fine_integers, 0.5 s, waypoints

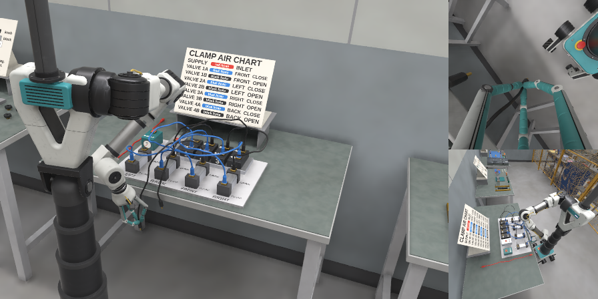R 270 -111 718, 34 -18 -92, -21 94 -26, 3, tips 0 -8 200, 6 2 199, -7 5 200. Base. Camera -1025 -635 1803, 86 14 -48, 18 -98 5
26997,-11077,71808,-3628,27808,-3276,275,0,-843,20047,596,241,19882,-686,499,20045,0,0,0

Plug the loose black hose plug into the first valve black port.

24724,-927,86423,5085,28504,-2850,0,0,118,19677,-357,-202,19561,492,-340,19598,-2,-17,0
